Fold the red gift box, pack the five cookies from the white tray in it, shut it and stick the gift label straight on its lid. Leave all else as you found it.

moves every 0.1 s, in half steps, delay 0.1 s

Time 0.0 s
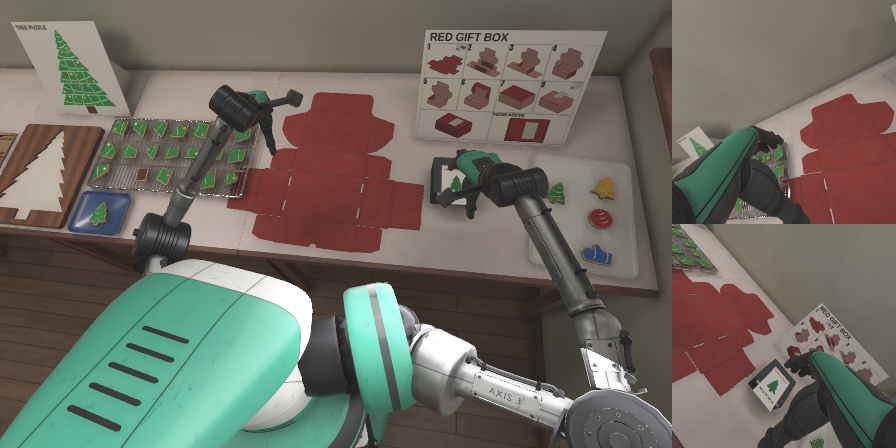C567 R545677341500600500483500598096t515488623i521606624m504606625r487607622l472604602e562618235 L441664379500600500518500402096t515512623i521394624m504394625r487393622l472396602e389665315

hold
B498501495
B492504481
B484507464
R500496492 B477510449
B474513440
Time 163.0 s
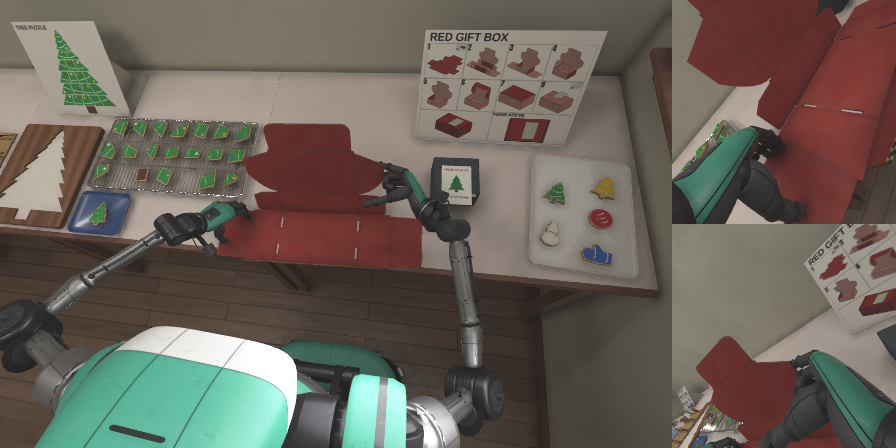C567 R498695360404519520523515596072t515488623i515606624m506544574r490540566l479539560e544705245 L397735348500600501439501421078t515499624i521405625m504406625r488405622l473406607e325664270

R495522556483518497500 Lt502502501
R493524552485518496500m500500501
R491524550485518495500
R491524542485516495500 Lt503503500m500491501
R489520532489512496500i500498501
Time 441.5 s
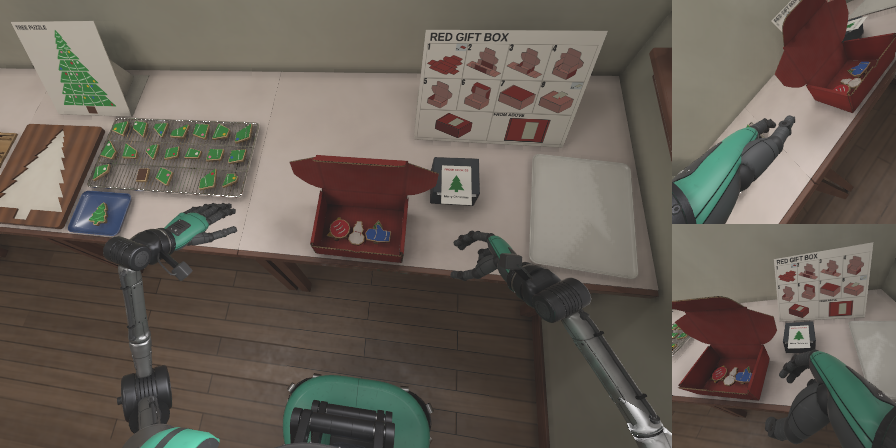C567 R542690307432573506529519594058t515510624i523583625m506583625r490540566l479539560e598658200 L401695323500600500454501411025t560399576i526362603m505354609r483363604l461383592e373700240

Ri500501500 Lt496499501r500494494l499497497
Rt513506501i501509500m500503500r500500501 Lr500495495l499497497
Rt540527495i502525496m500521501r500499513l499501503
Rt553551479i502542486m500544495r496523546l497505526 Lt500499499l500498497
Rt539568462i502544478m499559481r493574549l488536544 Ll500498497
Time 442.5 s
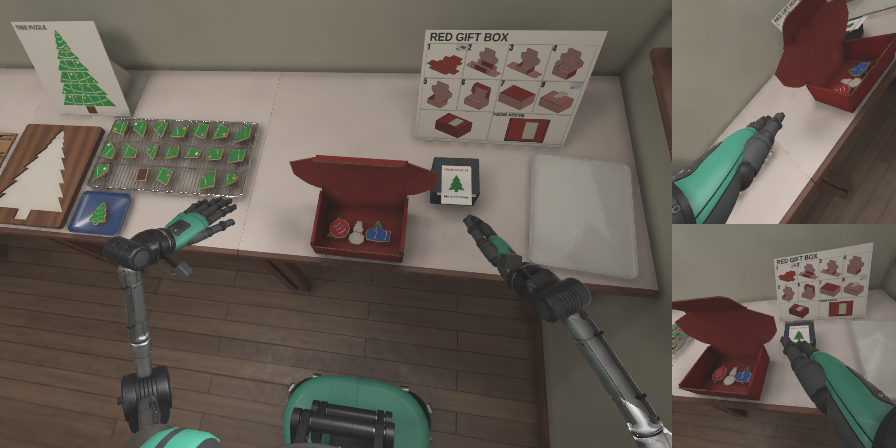C567 R542690307432573506529519594029t558603574i527642598m504653603r483639603l461621588e598658200 L401695323500600500454501411029t556396574i527357597m504347602r483355598l460377585e373700240

R498496502500502502500r500505495l499501499 L504496502500498496500
R499494506500502504500m500500499 L509490505497494492500
R497488512503504508500r500501499 L517484510496490484500
R496484519503508510500m500500499 L524482513495488478500
R495484523503510512500l500500499 L526480515495486476500
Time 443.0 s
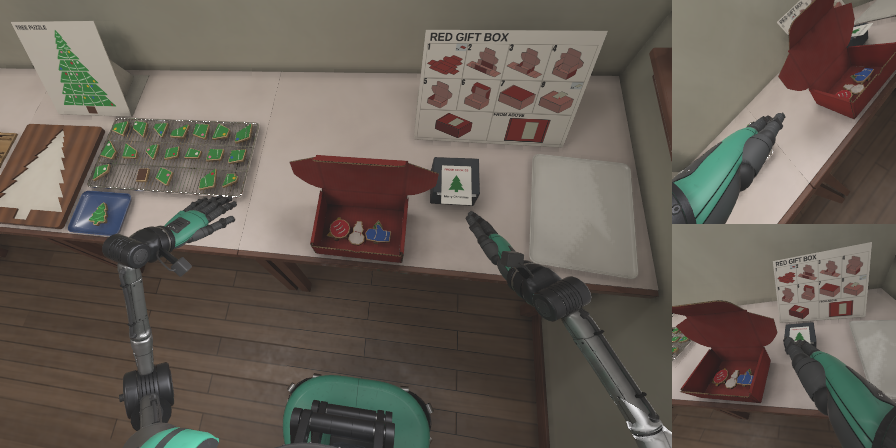C567 R542688309429570509530519593029t555604574i527643597m504653602r482645597l460623585e598658201 L404692324509600498458502409029t556396575i527357597m504347602r483355598l460377585e376700243

R493484523505508511500 L524480517495486476500
R493486523505508511500 L524482519495486474500
R493486523503510512500 L527482521495486474500
R493486523503510512500 L527482521493484477500
R493488523503508512500l500500501 L529484521493484477500
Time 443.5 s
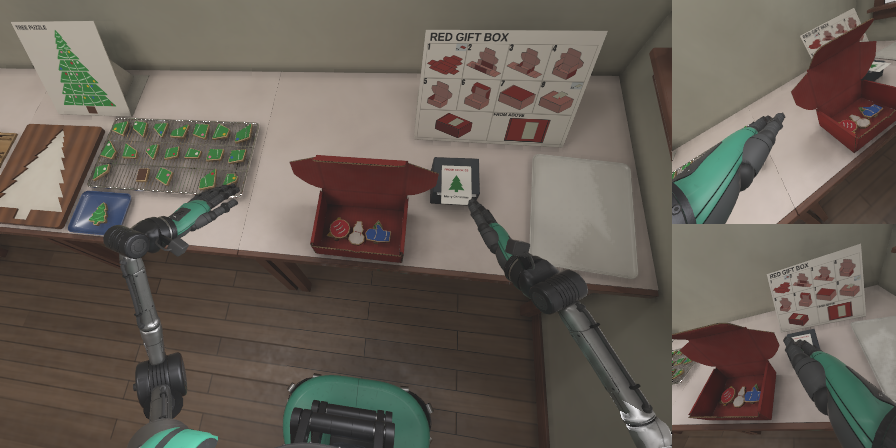C567 R540684315424562517535519592029t555604574i527643597m504653601r482645597l460623585e597660204 L411688329529596496470505405029t556396575i527357597m504347602r483355598l460377585e381701248

R495488525505508511500 L529484521495486474500
R493488527505508511500 L529484521495486474500
R493490525503510512500 L529484521495486476500
R491492525503510512500l500500499 L529488523495484476500
R491492525505508511500 L529490523495484474500
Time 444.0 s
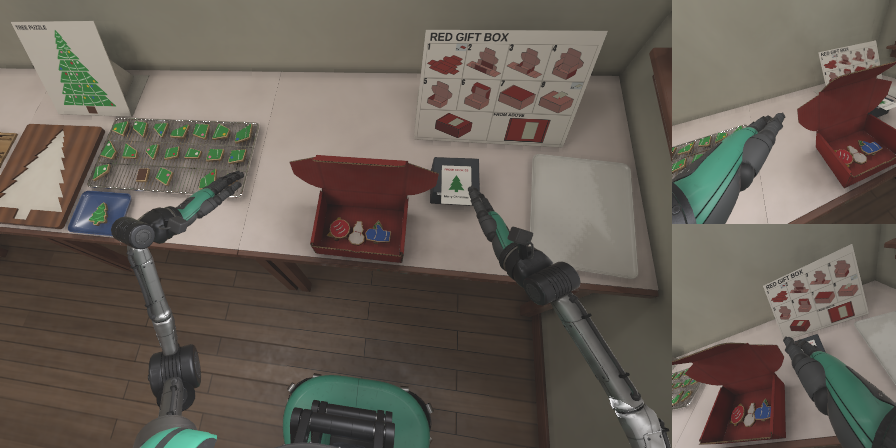C567 R538680322419552526541520589029t555604574i527643597m504653601r482645597l460623586e596664209 L420683335552585496486504401029t556396575i527357597m504347602r483355598l460377585e389702252

R491492525505508511500l500500499 L529490523495486474500
R493494525503510512500 L529492525495486476500
R493496527503510512500 L531494526495486476500
R491496527505508511500 L529496525493486475500
R491500527503508512500 L527496523493484475500
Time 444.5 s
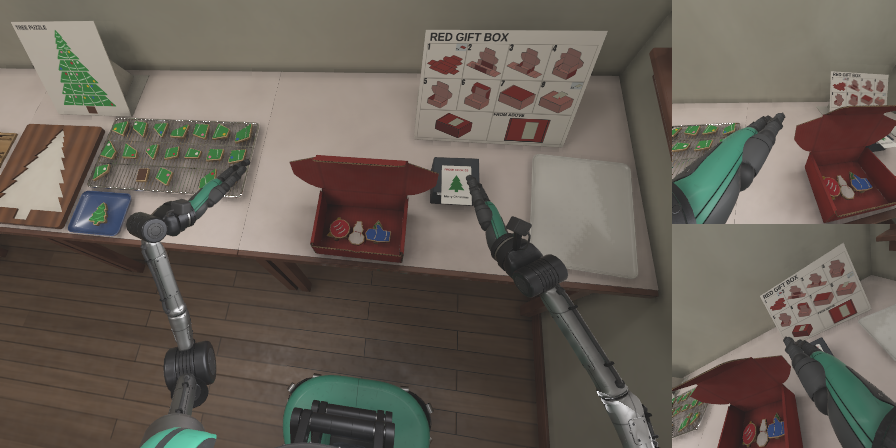C567 R536679330416542534546521586029t555604574i527643597m504653601r482645597l460623585e594668213 L429680342570571500499501400029t556396575i527357597m504347602r483355598l460377585e397703254

R489500527503510512500 L529496523495484476500
R489500527503510512500 L531496524495486476500
R489500527505508511500 L531498524495486474500
R491502527505508511500 L531500524495484474500e511508495
R491502529503508510500 L531502524495484476500e497506492
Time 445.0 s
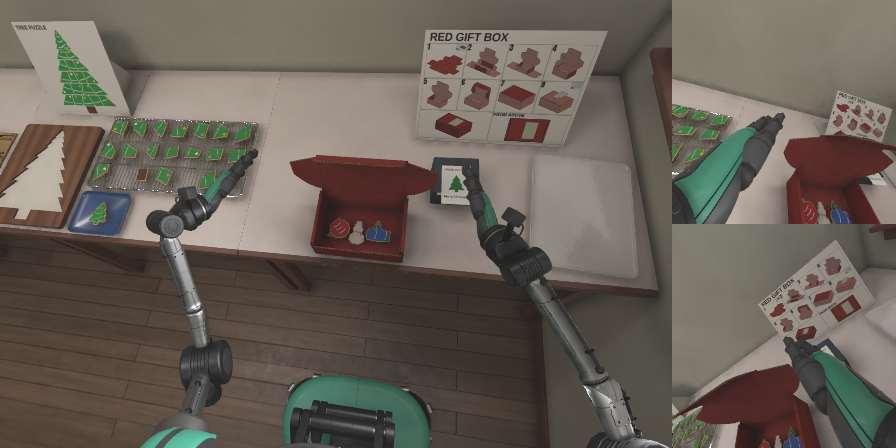C567 R533678338415532542550523584029t555604574i527643597m504653601r482645597l460623585e590672218 L437679349584553507512493401029t556396575i527357597m504347602r483355598l460377585e404705254

R489502529503508510500 L529502527493484477500e497504492
R490502531503508510500 L532504528495486474500e502504496
R490504531503508510500 L534506530495486474500e503506496
R490502533503508510500 L534506530495484474500e504504498
R490502533503508510500 L532504532493484477500e506500499
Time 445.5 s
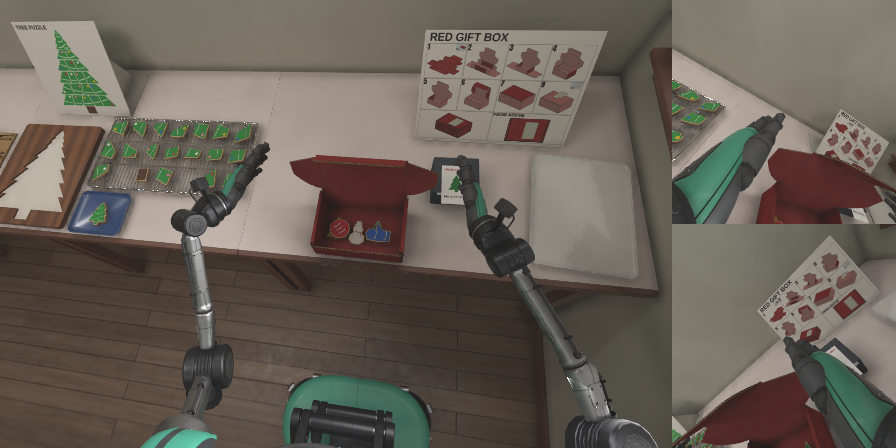C567 R530679346416523548553525581029t555604574i527643597m504653601r482645597l460623585e586677225 L446679357593534517523484404029t556396575i527357597m504347602r483355598l460377585e404706253

R490504533503508508500 L532506532493484477500e506498501
R490508533503508508500 L532506532495486476500e506500503
R491506527503506508500 L525506527496488480500e506500503
R494506517503504506500 L519504520496492486500
R497500508 L509500509499496492500e502498502
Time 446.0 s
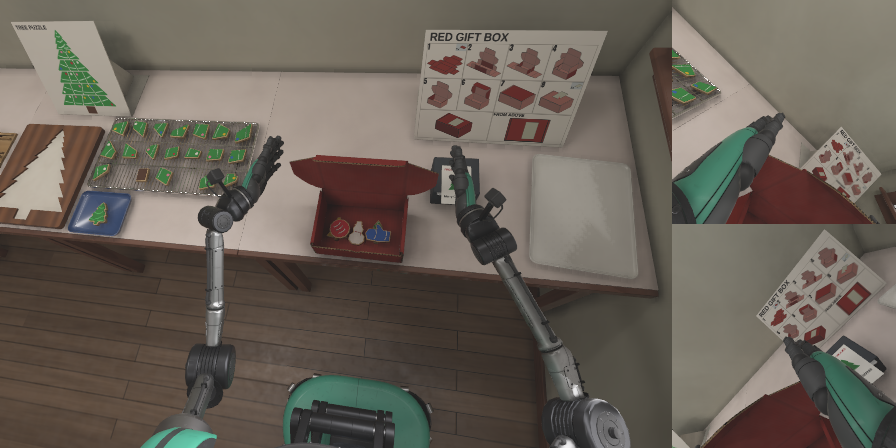C567 R528680355417515554556527578029t555604574i527643597m504653601r482645597l460623585e580682230 L454680365595517527530473408029t556396575i527357597m504347602r483355598l460377585e406706254

hold
L498500498500498500500
hold
hold
R502496496496500500500 L500496500498500500500
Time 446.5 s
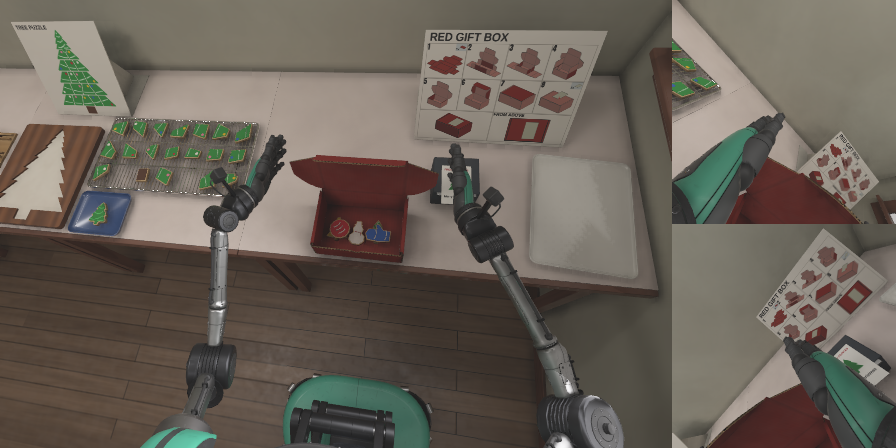C567 R527680356417514554556527578029t555604574i527643597m504653601r482645597l460623585e580682231 L455680366595515528531473409029t556396575i527357597m504347602r483355598l460377585e406706254

R501492492492498503500 L498492498494502499500
R503486488491498505500 L496488497488502497500
R504486485487496506500e514476496 L494488497484504498500
R502486486483496506500 L496488497484504498500
R501488490483494508500 L498488496482504498500
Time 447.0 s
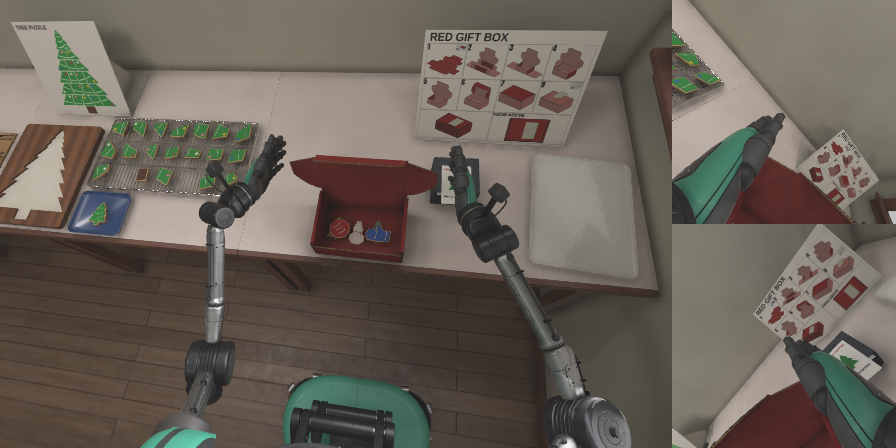C567 R528678353416516551553536576029t555604574i527643597m504653601r482645597l460623585e582677230 L454678365596516525529464411029t556396575i527357597m504347602r483355598l460377585e405703257

R499492492483494508500 L500490496482504498500
R499490494485496508500 L500490496482504498500
R495492495485496506500 L500494496482504498500
R494494497485496506500 L500496496484504498500
R490496499490496503500 L507496495
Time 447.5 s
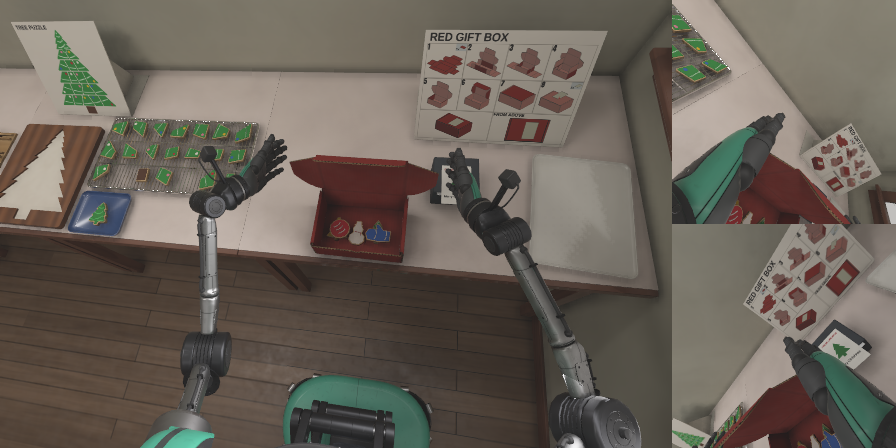C567 R527676351413517546548550572029t555604574i527643597m504653601r482645597l460623585e582675231 L454677364597517519525450417029t556396575i527357597m504347602r483355598l460377585e405699260

R484498500496498502500 L516498496496502500500
R480498502 L522498495
R478500503 L522498497500500500500
R482500502 L518500498
R488498501 L512500497
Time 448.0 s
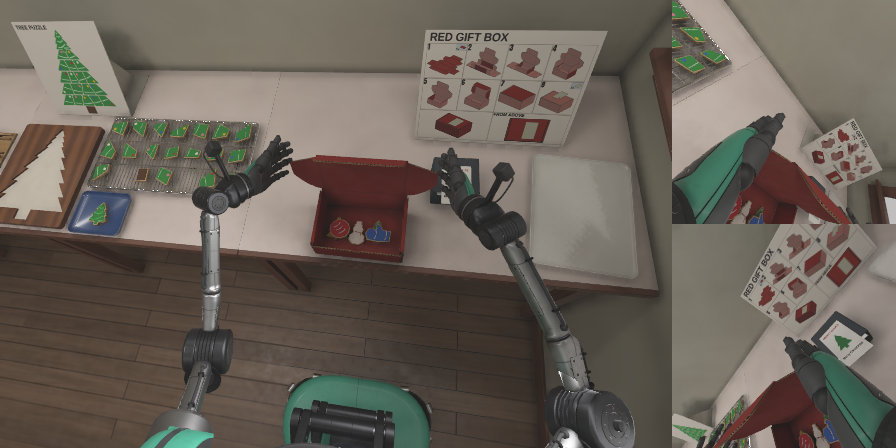C567 R523676351412517544545554571029t555604574i527643597m504653601r482645597l460623585e580675234 L458676363597518517524446419029t556396575i527357597m504347602r483355598l460377585e407698261

R494498499 L505500495
R495500495 L501500494
R497500492 L499500490
R497498490 L499498488
R497498490 L501498488
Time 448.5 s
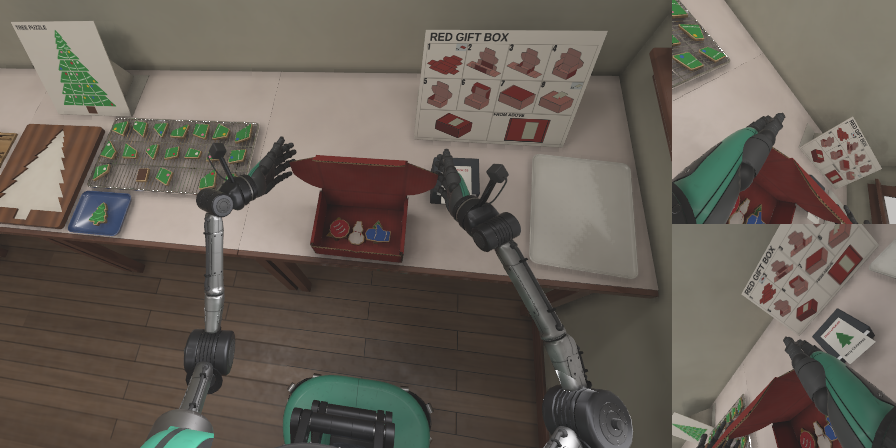C567 R521676351412517544546554571029t555604574i527643597m504653601r483645597l460623585e581676234 L460676362597518517524446419029t556396575i527357597m504347602r483355598l460377585e407699261

R497498490 L501498490
R497498490 L501498488
R495498491r500499501 L500498486
R493498491 L502498486r499501501
R493498491r500498502 L504498485
